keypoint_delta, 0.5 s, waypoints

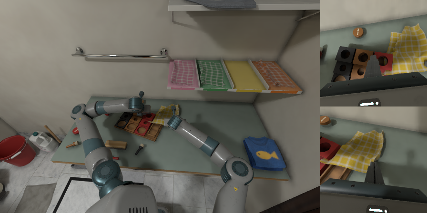R 78 805 647, 5 77 63, 100 0 -8, 2. L -134 772 712, 5 85 53, 100 -1 -9, 0. Base. Camera 834, -2 71 71, 100 3 0

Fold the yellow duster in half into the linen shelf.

R498486503504501499495501500 L501507502497503497497502497 B500500500
